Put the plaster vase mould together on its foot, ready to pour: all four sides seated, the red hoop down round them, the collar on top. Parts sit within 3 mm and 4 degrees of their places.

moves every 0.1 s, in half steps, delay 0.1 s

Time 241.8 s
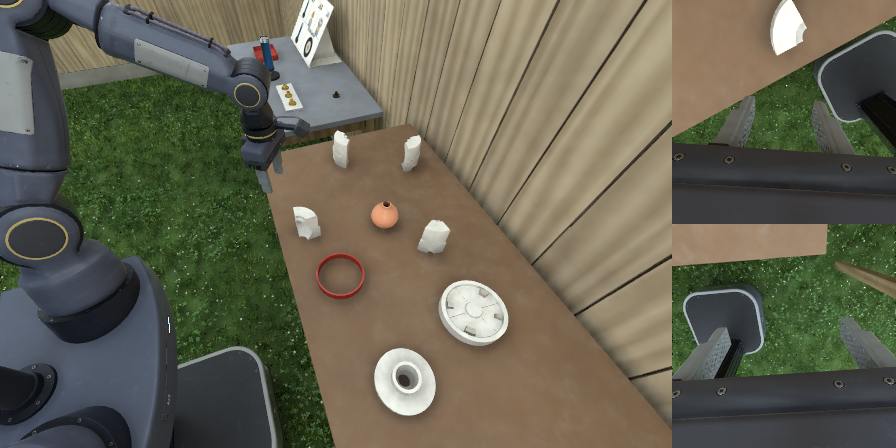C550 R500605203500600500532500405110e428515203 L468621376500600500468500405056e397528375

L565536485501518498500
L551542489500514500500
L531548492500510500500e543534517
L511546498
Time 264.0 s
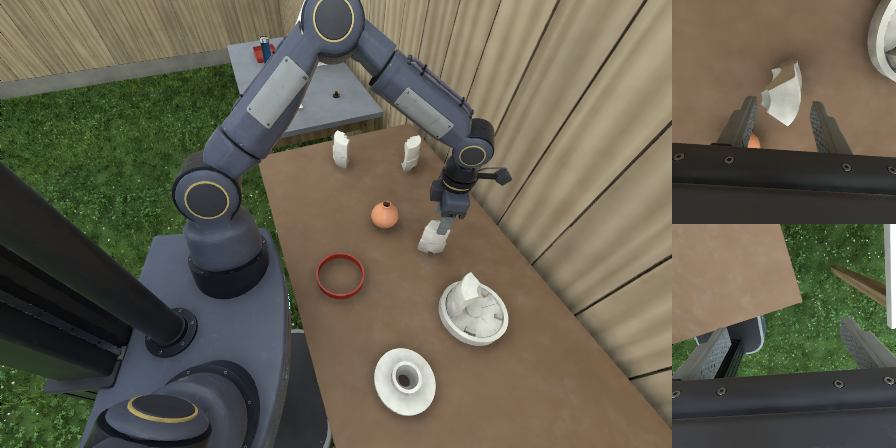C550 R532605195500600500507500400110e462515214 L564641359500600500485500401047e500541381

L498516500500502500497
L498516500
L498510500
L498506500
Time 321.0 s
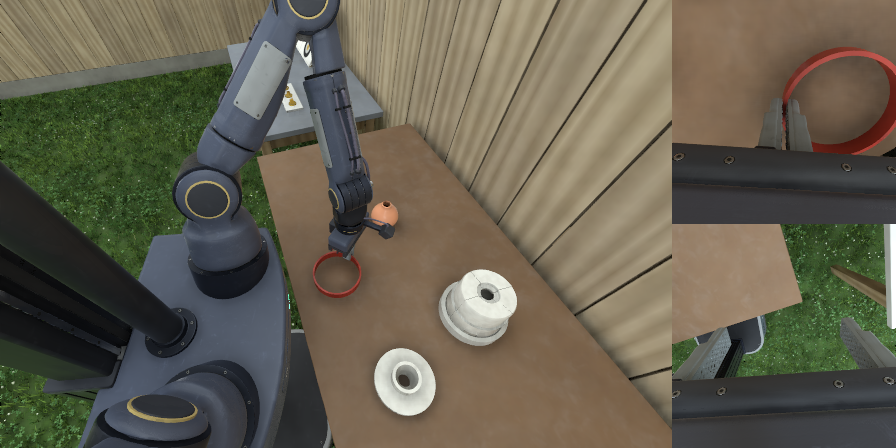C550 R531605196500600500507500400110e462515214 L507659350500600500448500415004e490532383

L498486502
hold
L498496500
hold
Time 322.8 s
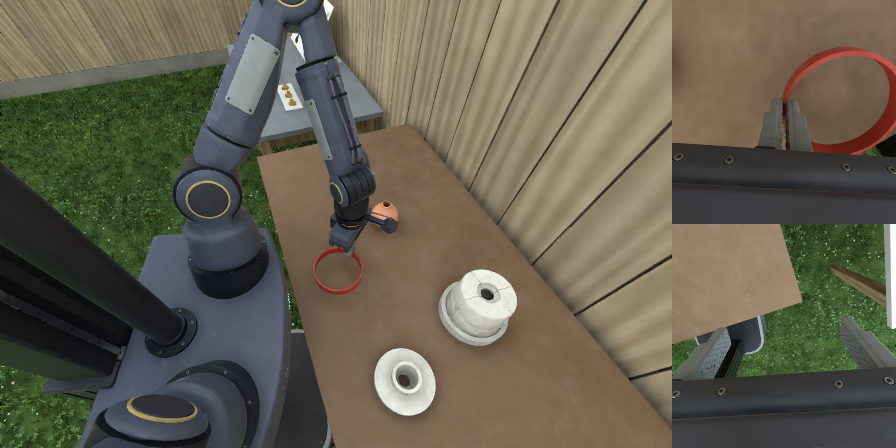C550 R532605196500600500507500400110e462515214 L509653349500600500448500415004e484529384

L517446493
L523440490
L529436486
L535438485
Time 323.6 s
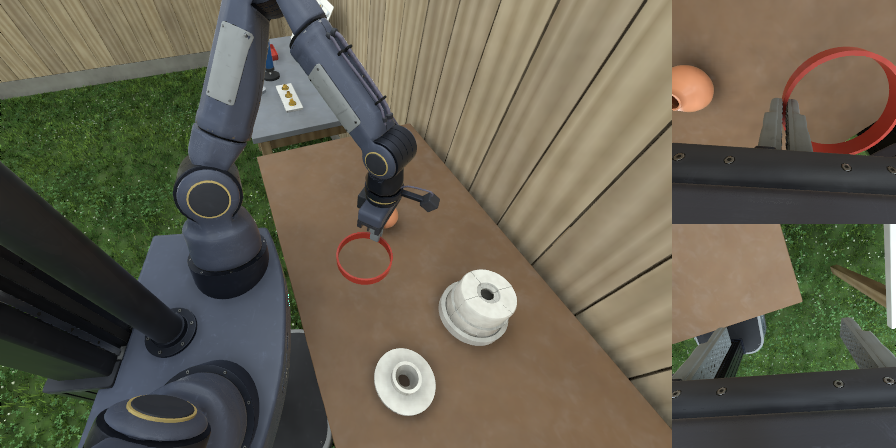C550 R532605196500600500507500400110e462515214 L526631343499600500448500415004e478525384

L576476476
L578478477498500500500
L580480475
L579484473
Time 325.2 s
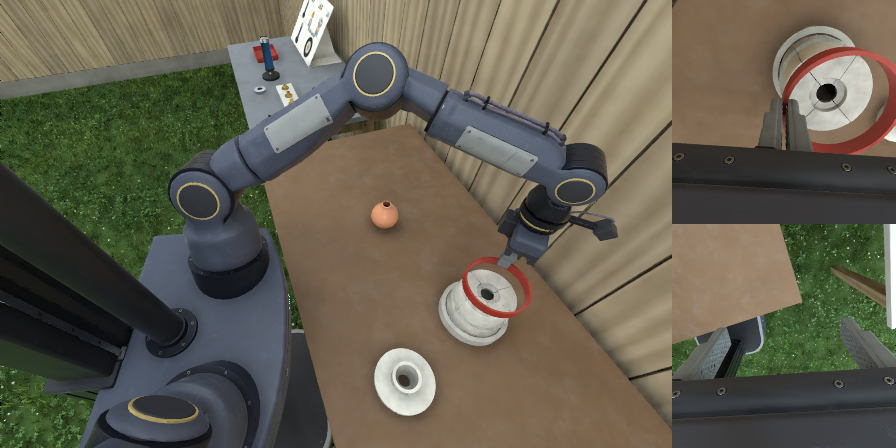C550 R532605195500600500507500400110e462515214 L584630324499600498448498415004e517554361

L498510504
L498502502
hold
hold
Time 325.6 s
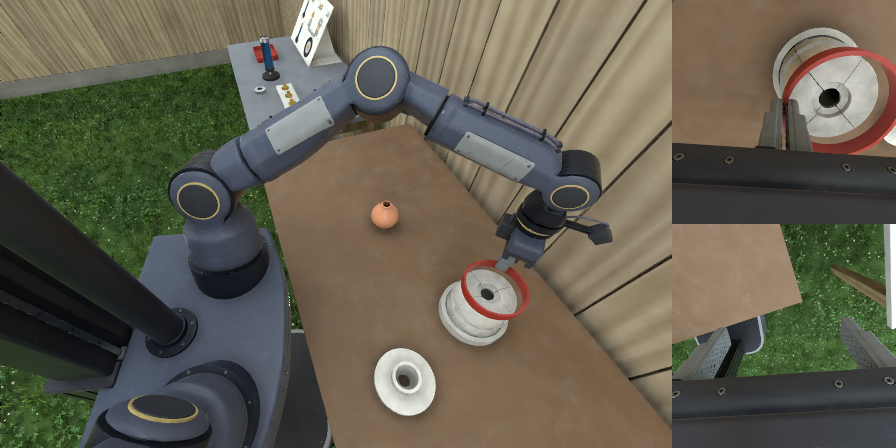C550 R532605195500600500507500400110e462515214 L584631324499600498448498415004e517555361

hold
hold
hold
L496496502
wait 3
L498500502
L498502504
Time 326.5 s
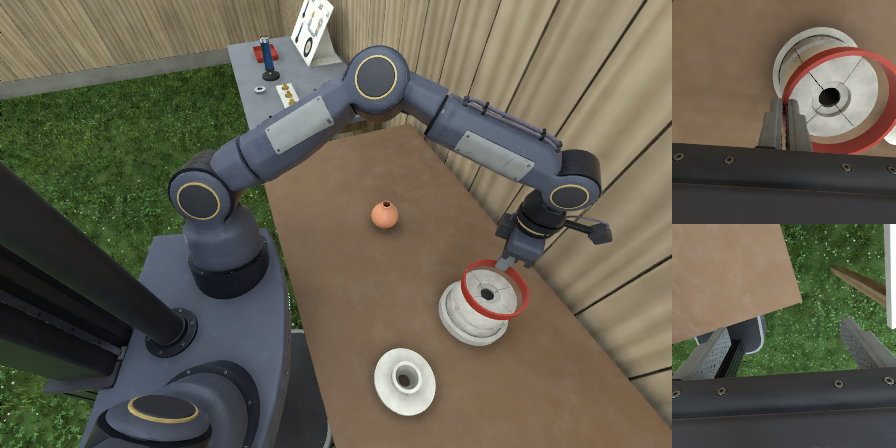C550 R532605195500600500507500400110e462515214 L584631324499600498448498415004e517555361

L497506506500500502500
L496510506
L496512504
L496510504
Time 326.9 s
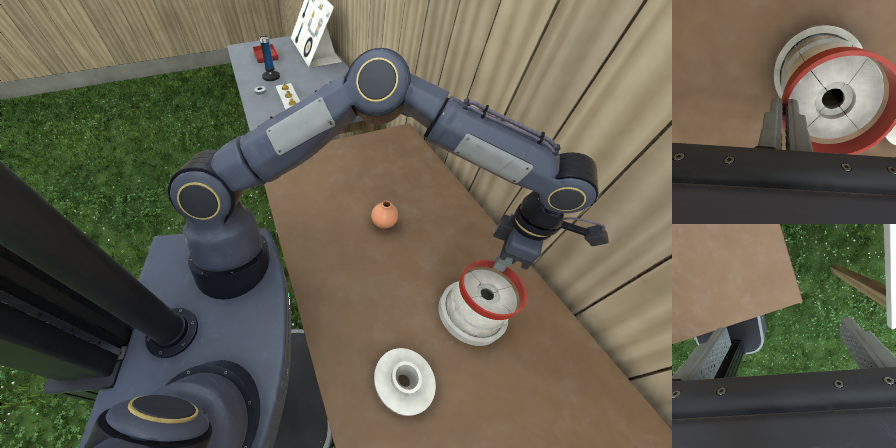C550 R532605195500600500507500400110e462515214 L584634325498600499448498415004e517556361

L498506502
L498502500
L498500500
hold
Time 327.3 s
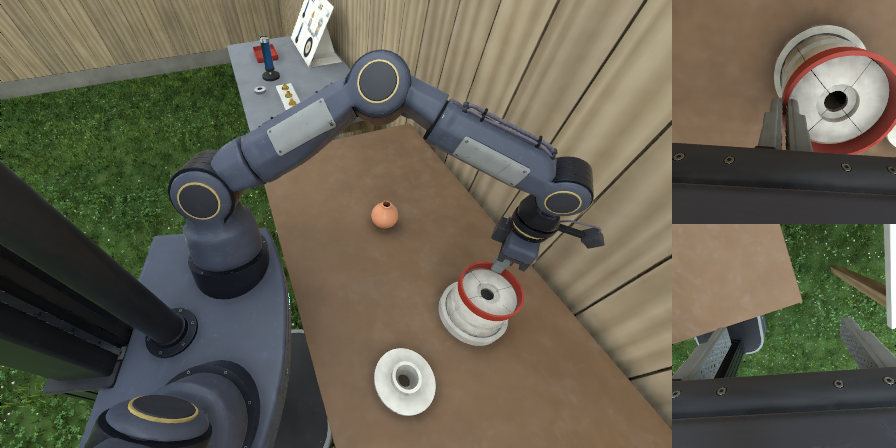C550 R532605195500600500507500400110e462515214 L584635325498600499448498415004e518557361

hold
L498498502
L498502500
L498504500
L498506500
L496506502
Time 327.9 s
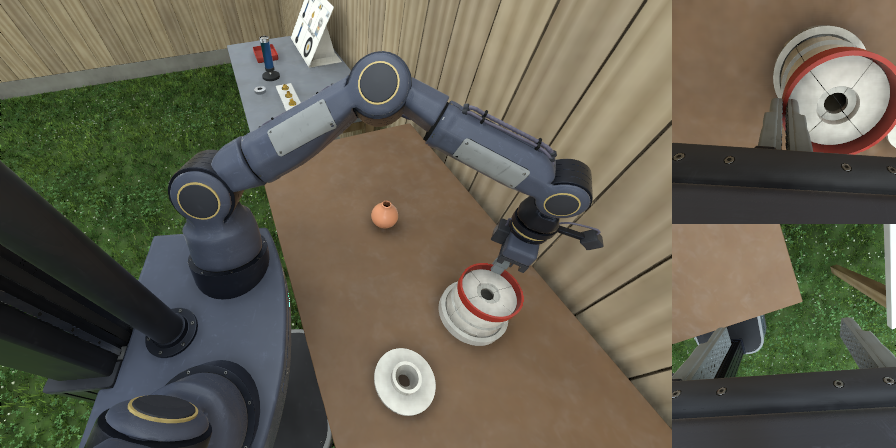C550 R532605195500600500507500400110e462515214 L584636325498600499448498415004e518557361

L496504502
L498502502
hold
hold
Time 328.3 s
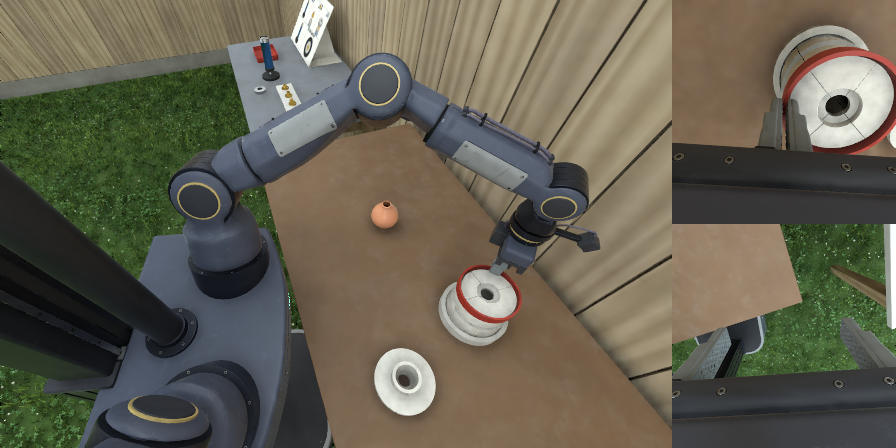C550 R532605195500600500507500400110e462515214 L584638325498600499448498415004e518558361

hold
L498498500
L500498500500500500520
hold
L498498500
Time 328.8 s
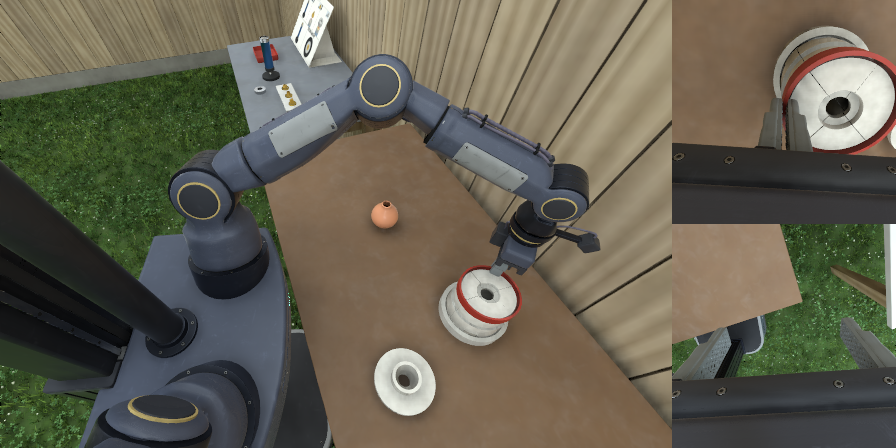C550 R532605195500600500507500400110e462515214 L584638325498600499448498415004e518558361

hold
hold
hold
hold
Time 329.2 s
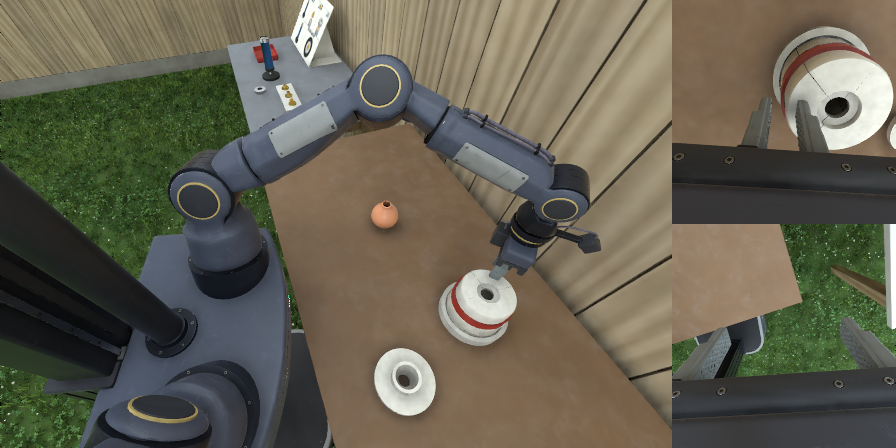C550 R532605195500600500507500400110e462515214 L584638324498600499448498415024e518558361

hold
L496488502
L496476502498500500506
L494462497
L489458493500498500513
L472464476
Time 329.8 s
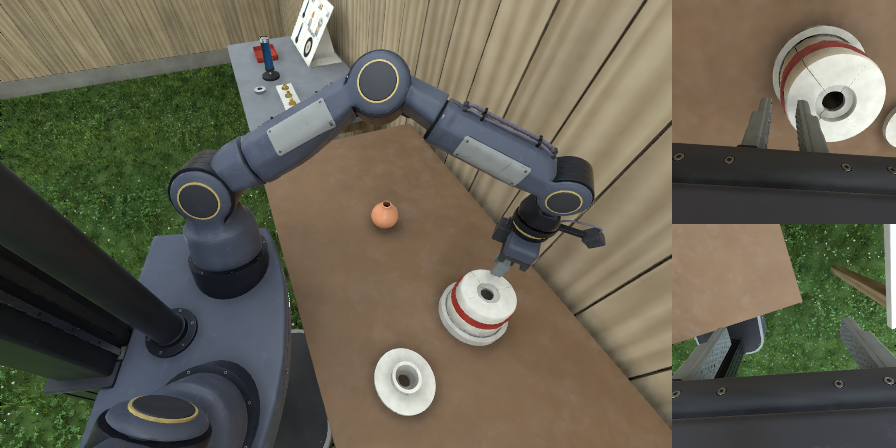C550 R532605195500600500507500400110e462515214 L584632324498600498448497415031e517554361

L451480460502496500508e484472499
L438492447502492500500
L437498444500492498507
L433500440500492498500
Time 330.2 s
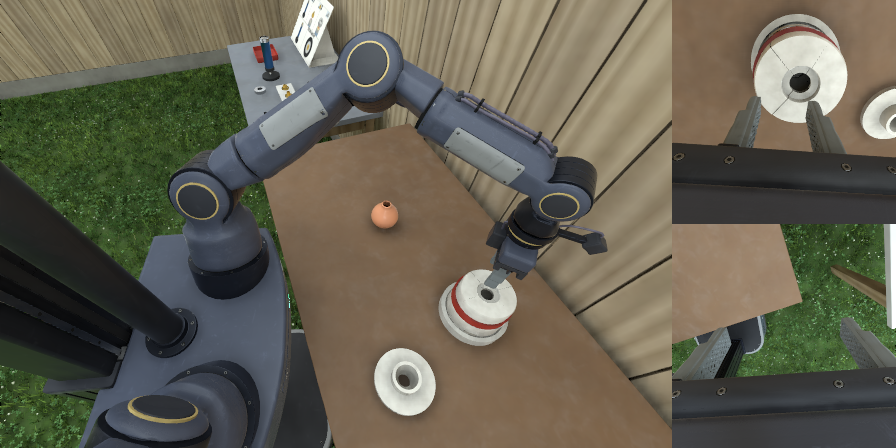C550 R531605195500600500507500400110e462515214 L573629315499600499452499412051e513547360

L431502442500492500508
L433502442500494500500
L435500444500494500508
L431502442500492500500
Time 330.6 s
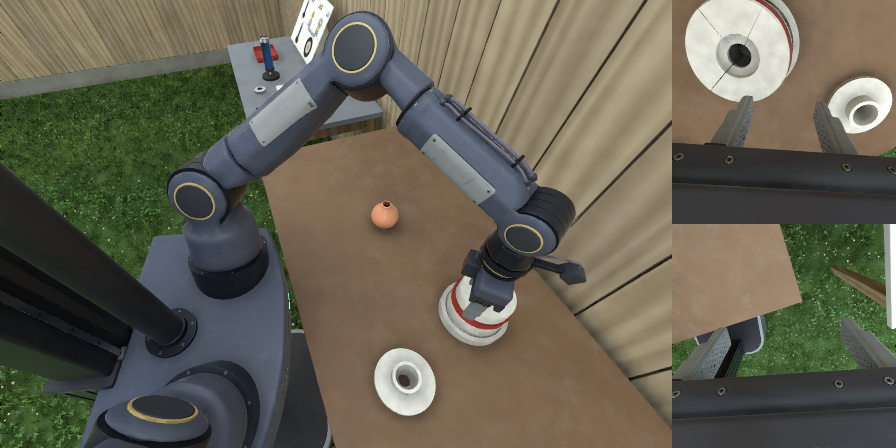C550 R532605195500600500507500400110e462515214 L559629302500600499456499410066e509541355

L431502444500492500507e492484475
L434506446500494500500
L437512444500494500503
L444526451500494500500
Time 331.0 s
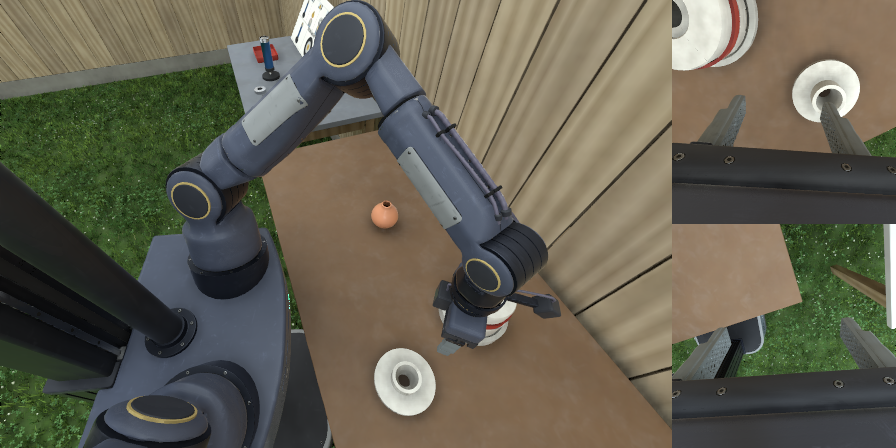C550 R532605195500600500507500400110e462514214 L545631289500600500461500408078e507538348

L453540460500496500500
L461558467
L470568475
L477564484
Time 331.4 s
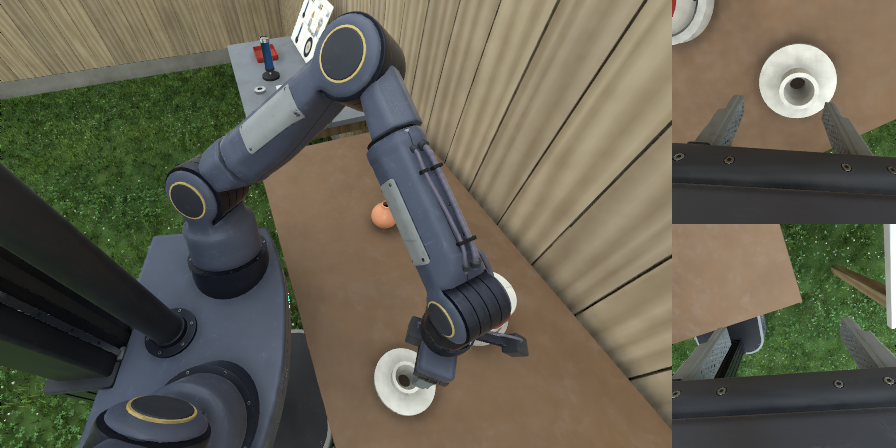C550 R532605195500600500507500400110e462514214 L536641280500600500464500407078e510541340

L481552488
L487534493
L492518497
L496508500
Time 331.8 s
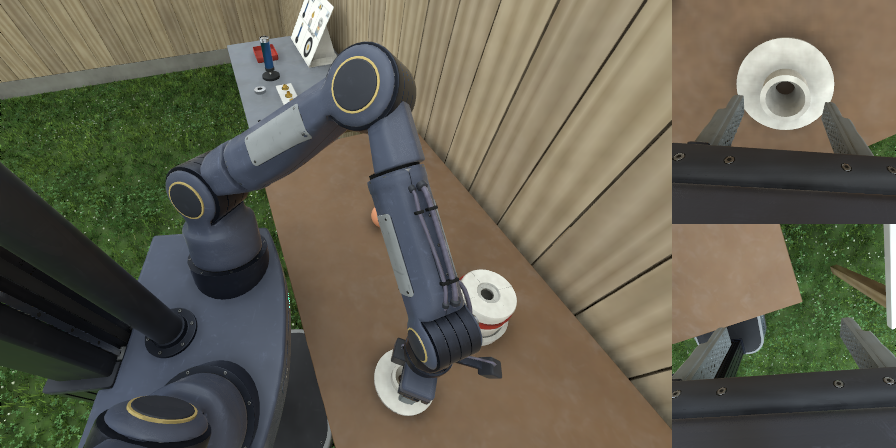C550 R532605195500600500507500400110e462514214 L533651278500600500464500407078e512544336

hold
hold
hold
L498504502e506508504
L498510502500500500495
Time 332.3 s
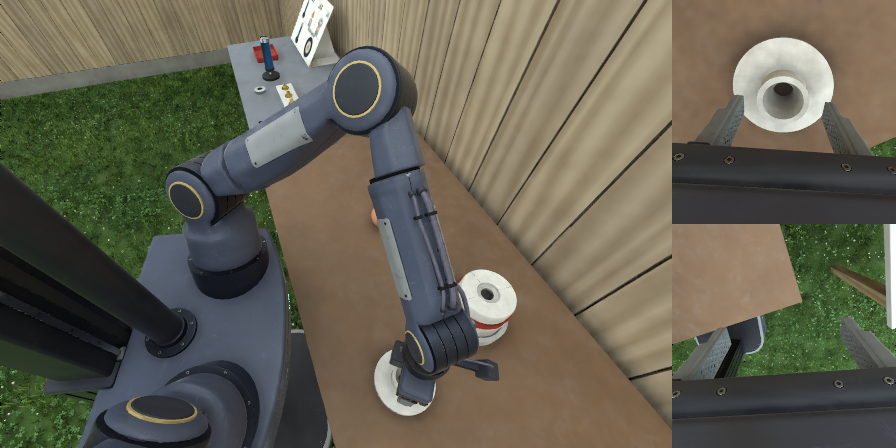C550 R532605195500600500507500400110e462515214 L533652278500600500464500407078e512545336

L500518502
L502524502500500500493
L500526502
L500526502
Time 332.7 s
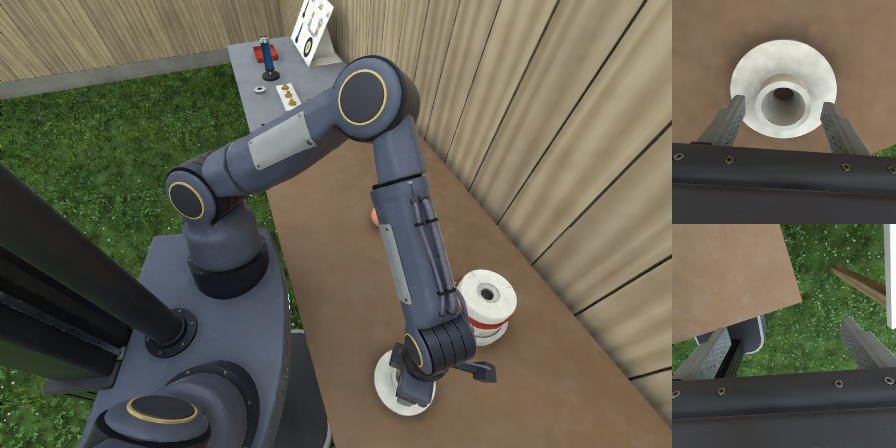C550 R532605195500600500507500400110e462515214 L533657278500600500464500407071e514548334

L500518500
L500510500
L500502502
L498500504500500500497
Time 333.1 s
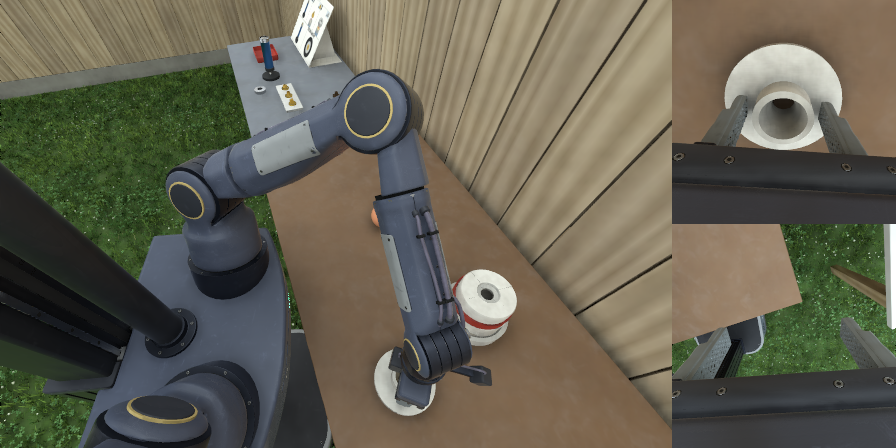C550 R532605195500600500507500400110e462515214 L533660277500600500464500407071e515550333

hold
hold
hold
L498498500498500498493
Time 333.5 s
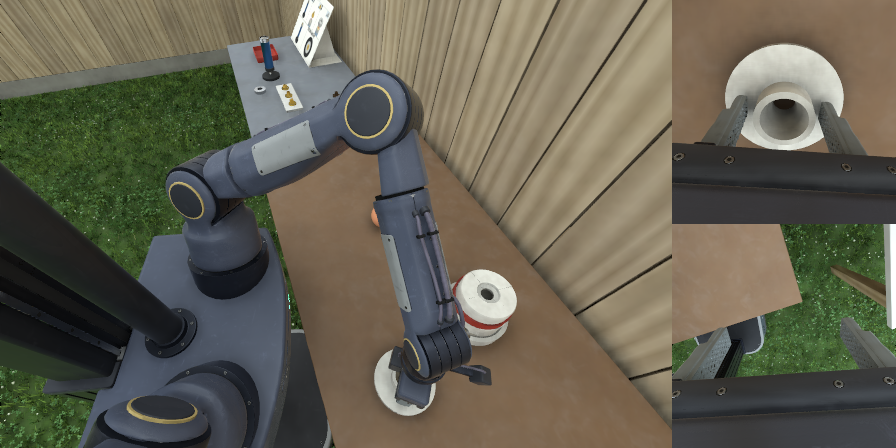C550 R532605195500600500507500400110e462515214 L533661278499600500464500407068e515550333

hold
L498498502500500500493
hold
L498500502500500500493
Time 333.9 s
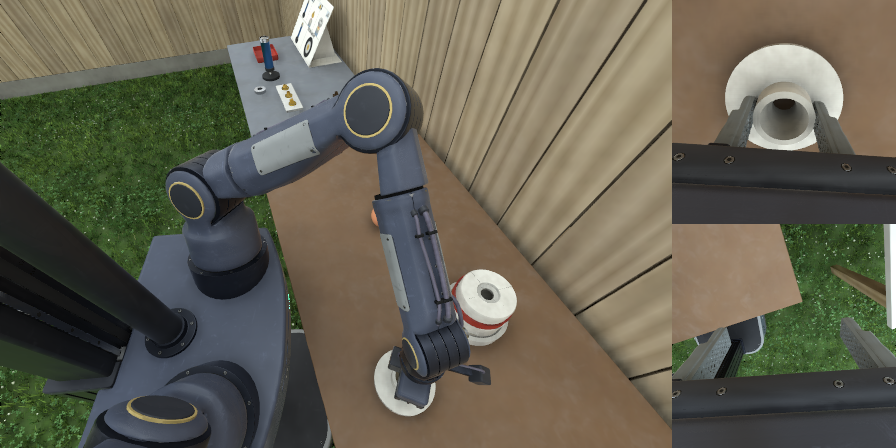C550 R532605195500600500507500400110e462515214 L533660278500600500464500407055e515550333

hold
hold
L500500502500500500504
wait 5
L498494502
L500486502
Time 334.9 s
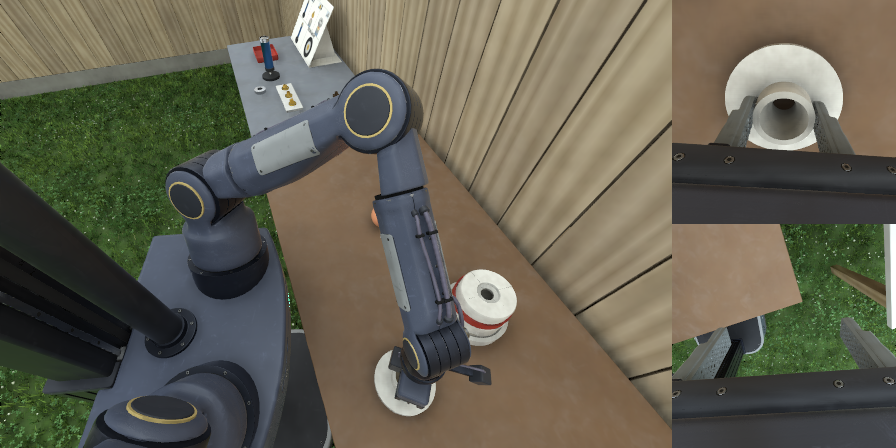C550 R532605195500600500507500400110e462515214 L533660278500600500464500407055e515550333

L500474502
L500464502
L502454504
L505446506
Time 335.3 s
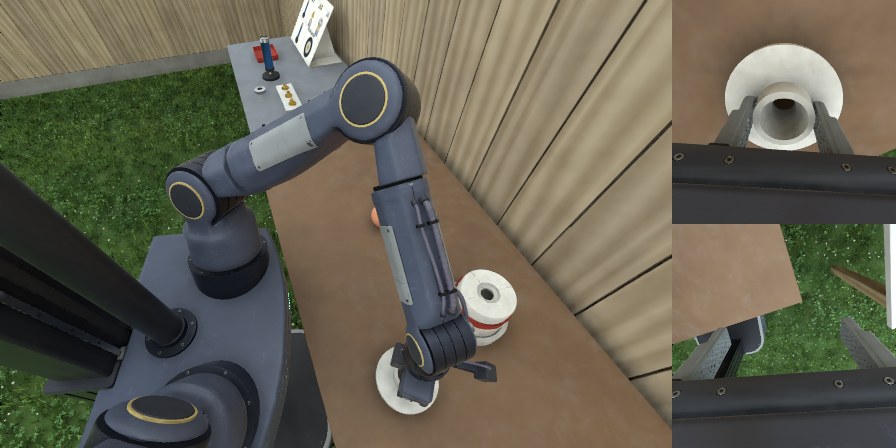C550 R532605195500600500507500400110e462515214 L534653278500600500464500407055e513546336

L515438511
L523432514
L527428518e489482531
L528428522
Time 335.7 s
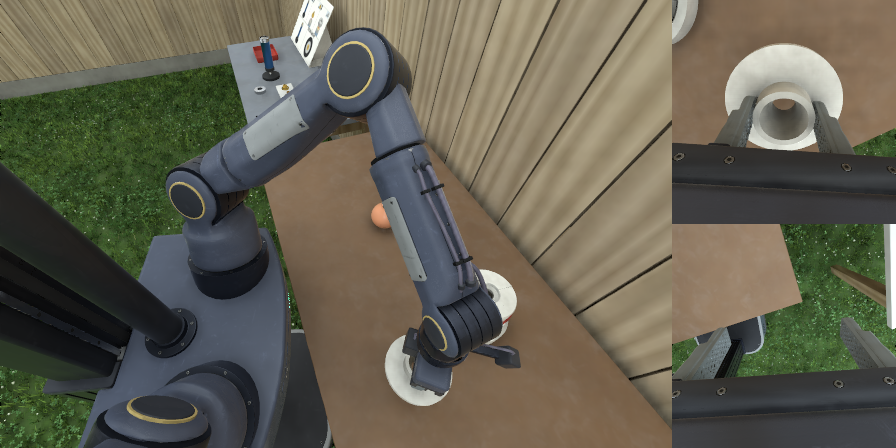C550 R532605195500600500507500400110e462515214 L538639281500600500464500407055e509541342

L534438525
L538446527
L545464532
L551480536
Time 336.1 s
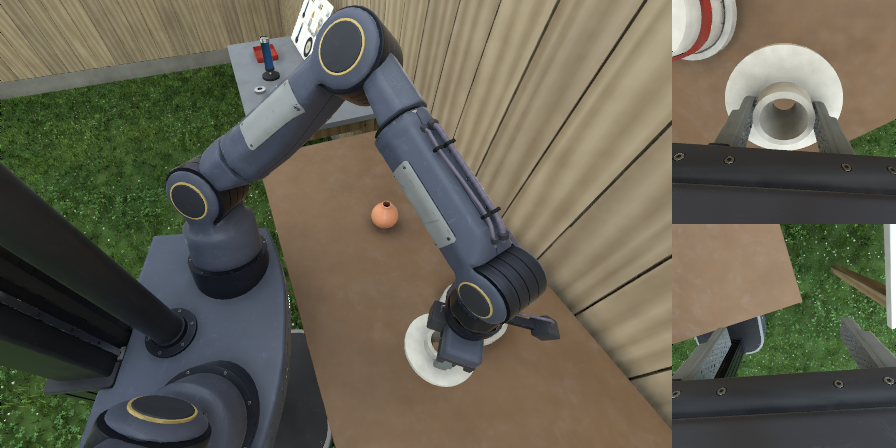C550 R531605195500600500507500400110e462515214 L547628286500600500464500407055e508539347

L555494541
L555500541
L549502534
L546498530
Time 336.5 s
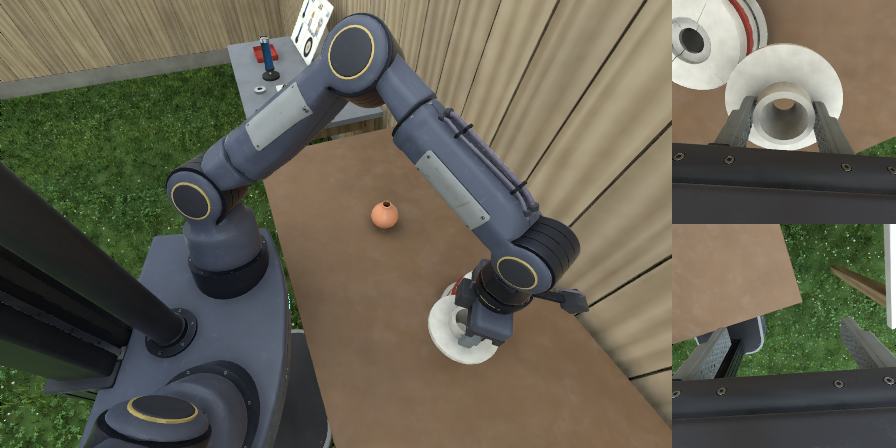C550 R532605195500600500507500400110e462515214 L559628294500600500464500407055e511542350

L536498523
L527500518
L519500512
L511498509
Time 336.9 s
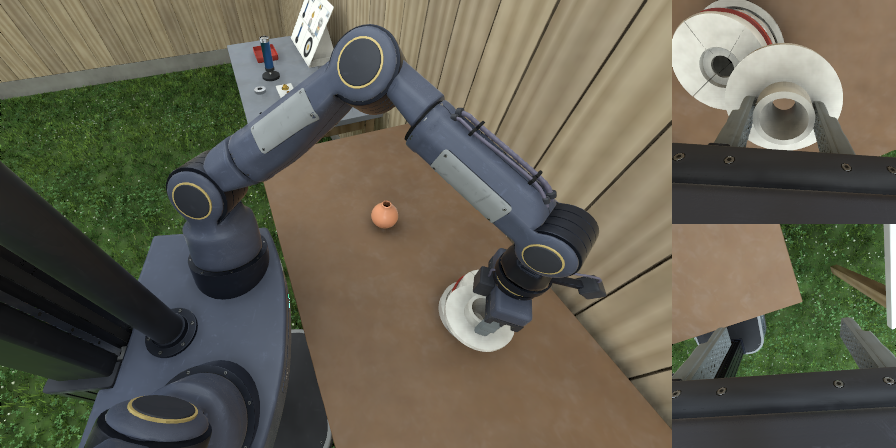C550 R532605195500600500507500400110e462515214 L566629298500600500464500407055e513545350

hold
hold
hold
L500498504
L503498508
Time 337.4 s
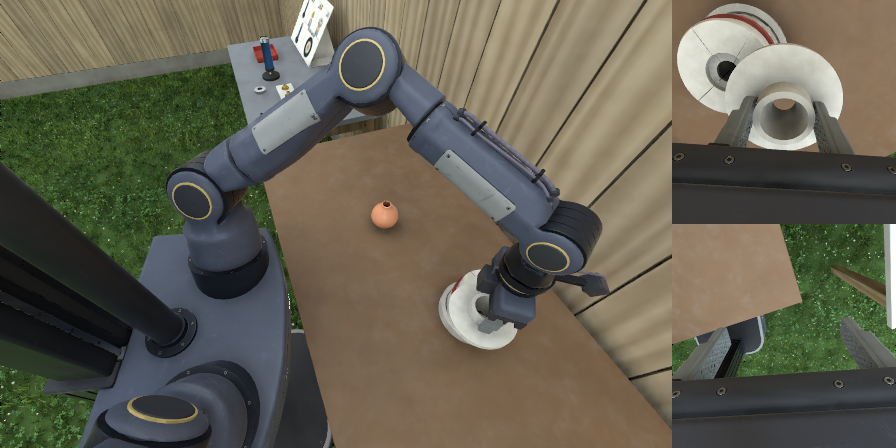C550 R532605195500600500507500400110e462515214 L567629298500600500464500407055e513545350

L507500515
L510500519
L516500525
L520500530e509516515
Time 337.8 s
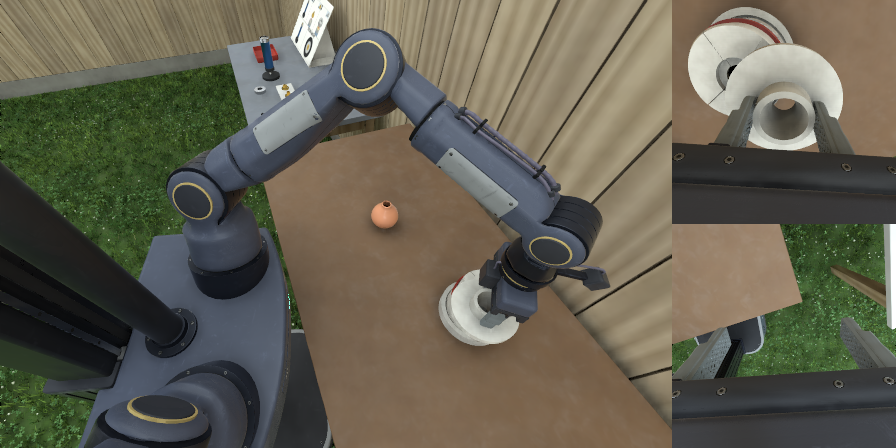C550 R532605195500600500507500400110e462515214 L570629302500600500464500407055e513546352

L521502534
L525502538
L523500534
L520502530
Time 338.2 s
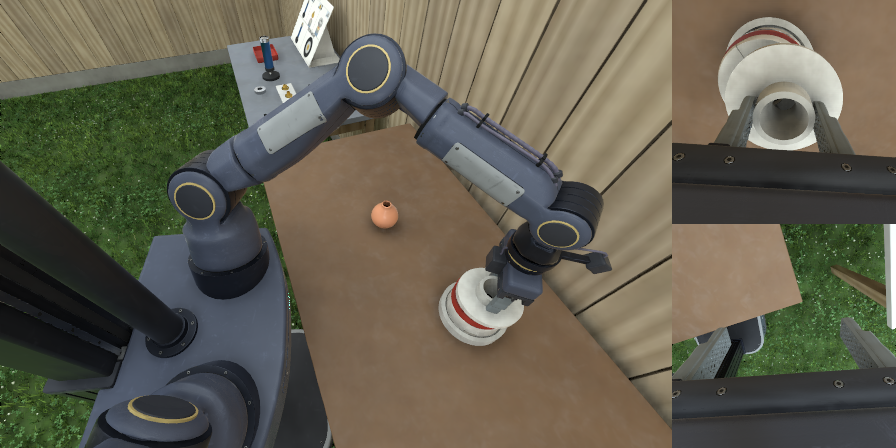C550 R532605195500600500507500400110e462515214 L575630309500600500464500407055e515549355

L512506521
L507508513
L501508506
L498504504
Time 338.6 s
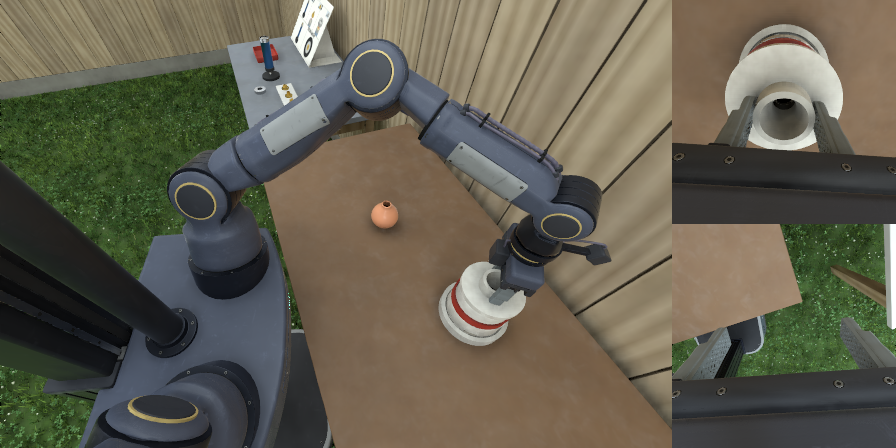C550 R532605195500600500507500400110e462515214 L577632312500600500464500407055e516551356

L498500502
L498498502
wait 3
L496498500
L496500500
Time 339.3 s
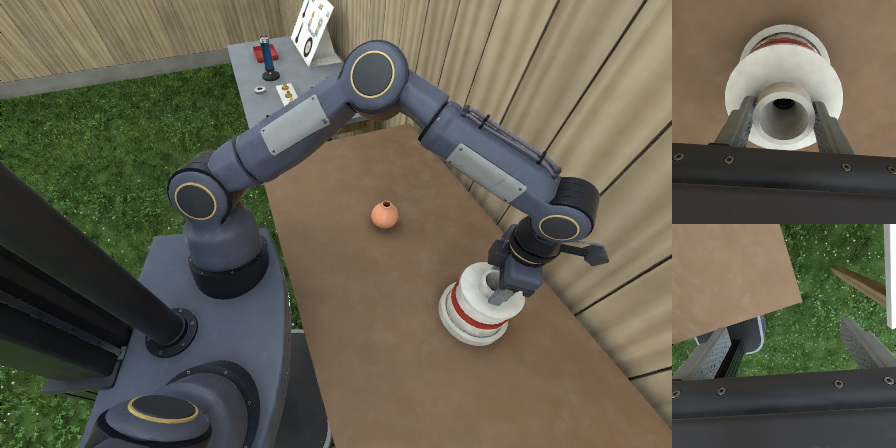C550 R532605195500600500507500400110e462515214 L577632312500600500464500407055e516551356

L496500502
L496502502
L498502502
L498502502
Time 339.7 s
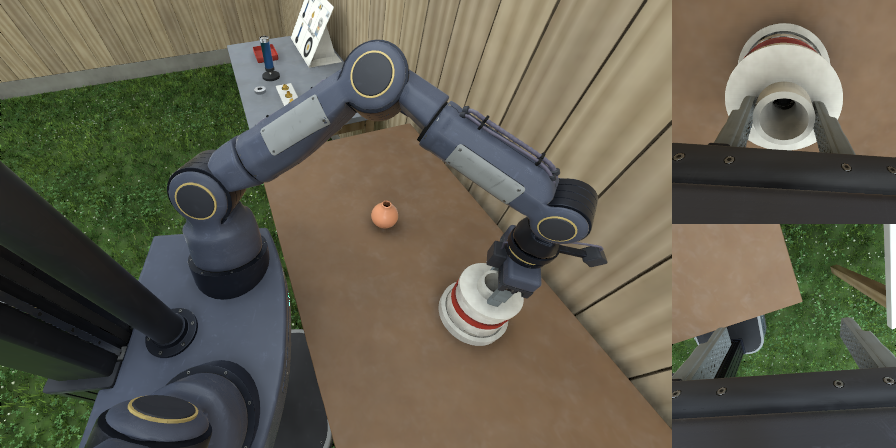C550 R532605195500600500507500400110e462515214 L577633312500600500464500407055e516551356

L496502502
L496502502
L498500500
L498500500
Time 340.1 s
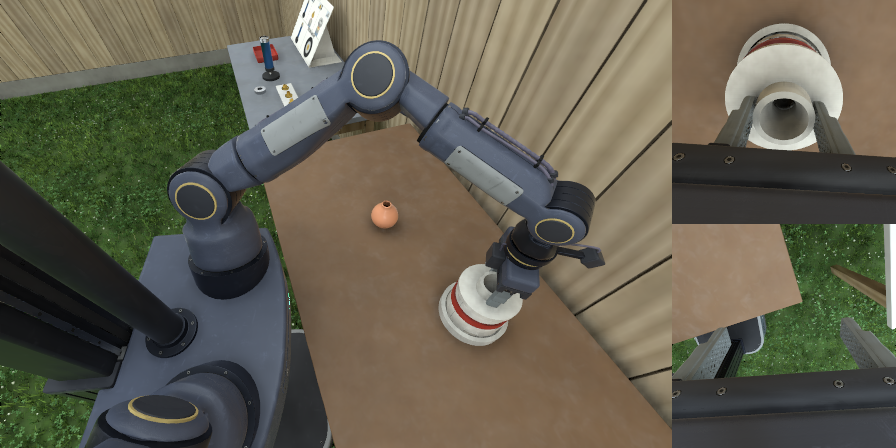C550 R532605195500600500507500400110e462515214 L577634312500600500464500407055e516551356

hold
hold
L498500502500500500525
L498498502
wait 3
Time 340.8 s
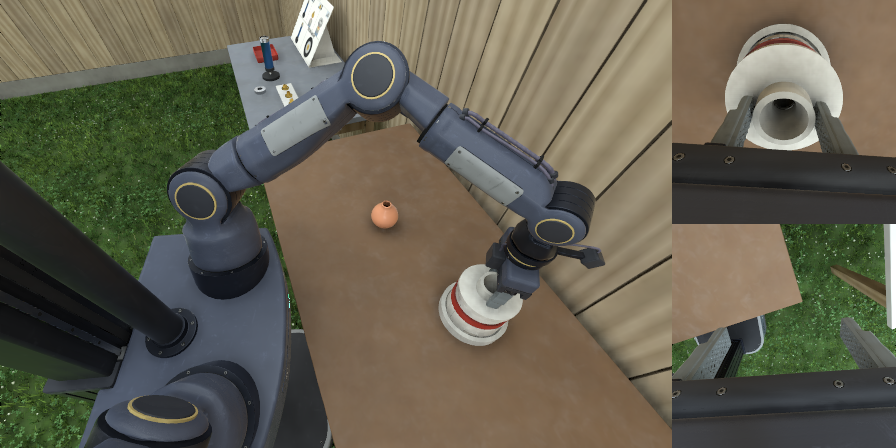C550 R532605195500600500507500400110e462515214 L577634312500600500464500407074e516551356

hold
L498488502
L498476502500500500505
L498460502
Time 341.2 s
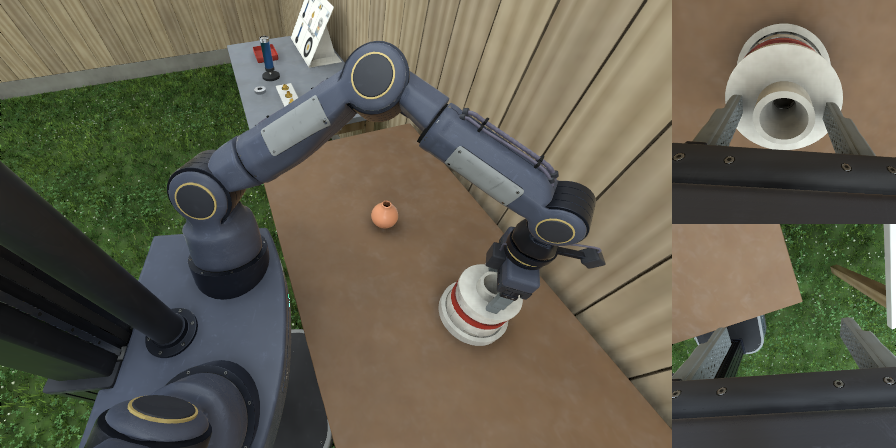C550 R532605195500600500507500400110e462515214 L577633312500600500464500407085e515550356

L496448504500500500505
L491436507
L483432511500500500503
L466442519
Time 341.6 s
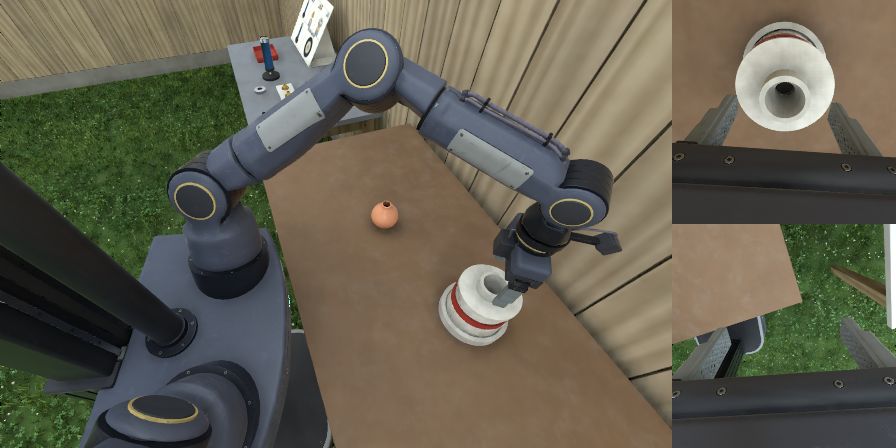C550 R532605195500600500507500400110e462515214 L576621313500600500464500407093e512545357

L449458528500500500503
L436470539e456458548
L430478544500500502503
L426482546
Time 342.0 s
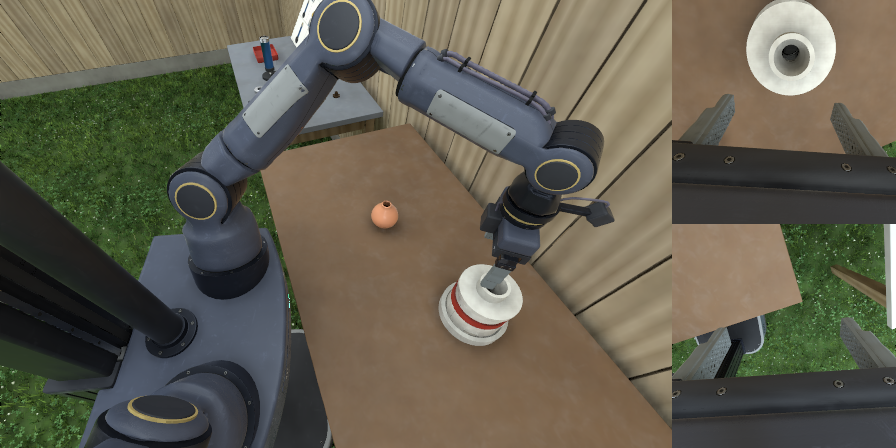C550 R531605195500600500507500400110e462515214 L565613319500600500464500407099e502535366

L424482544
L424482544500500500500
L426480544500500500506
L430482544
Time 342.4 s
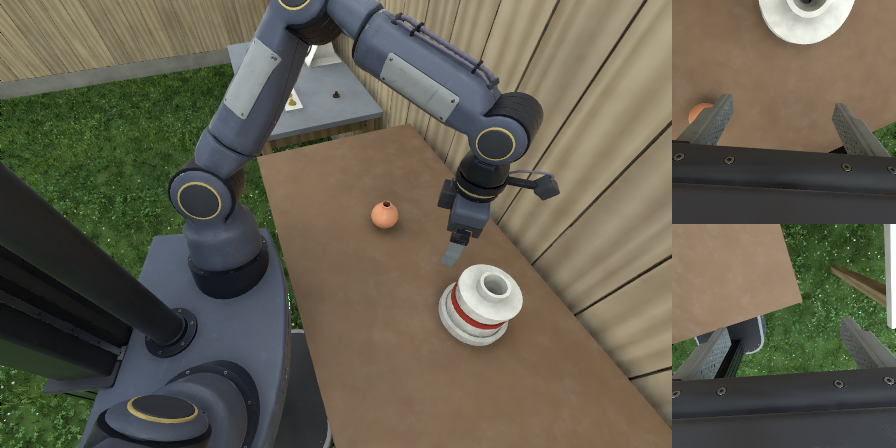C550 R531605195500600500507500400110e462515214 L549609329500600500464500407105e487526375

L430482544
L428482546
L430482546500500502504
L440486541
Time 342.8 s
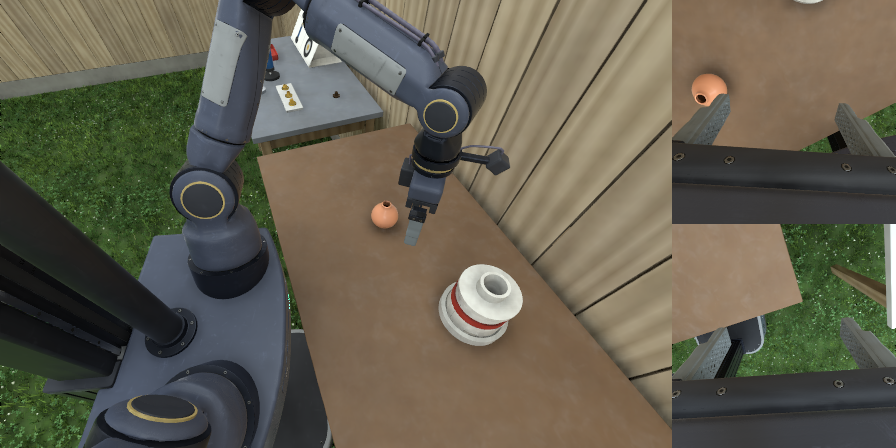C550 R532605195500600500507500400110e462515214 L534605338500600500464500407109e470519379

L453490532500500500500
L468492519
L479494510
L488496505
